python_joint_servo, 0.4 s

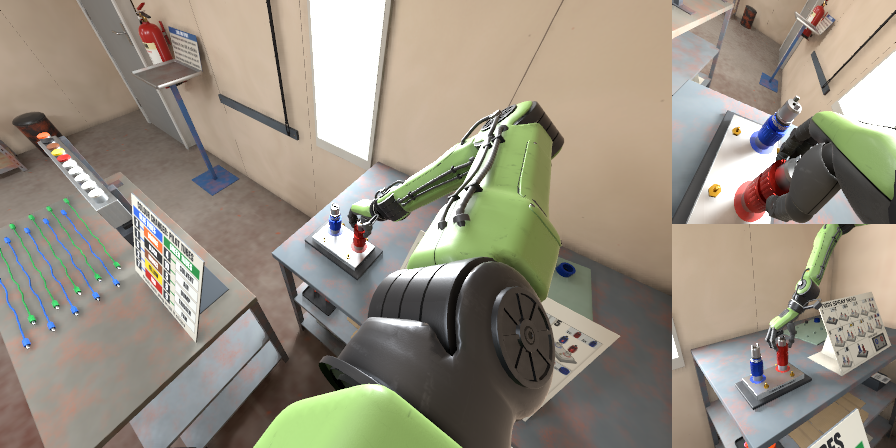R joints -55 92 97 -19 108, 361 -526 973, -1 -1 -100, 94 -33 0, 38, tips 15 19 124, 24 71 125, 6 73 125, -10 43 56. Torso joints 877. Base. Head -52 50. Camera 97 -60 1628, 40 -51 -77, -79 -61 0
arm.servo_j([-0.966, 1.608, 1.689, -0.325, 1.877])
arm.gripper.move(0.038)
arm.move_thumb(0.015, 0.019, 0.124)
arm.move_index(0.024, 0.071, 0.125)
arm.move_middle(0.006, 0.073, 0.125)
arm.move_ring(-0.010, 0.043, 0.056)
torso.move(0.877)
base.move(0.000, 0.000, 0.000)
head.move(-0.909, 0.873)

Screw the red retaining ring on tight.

arm.servo_j([-1.070, 1.733, 1.758, -0.529, 2.239])
arm.gripper.move(0.024)
arm.move_thumb(0.017, 0.029, 0.122)
arm.move_index(0.023, 0.067, 0.124)
arm.move_middle(0.006, 0.070, 0.124)
arm.move_ring(-0.010, 0.042, 0.056)
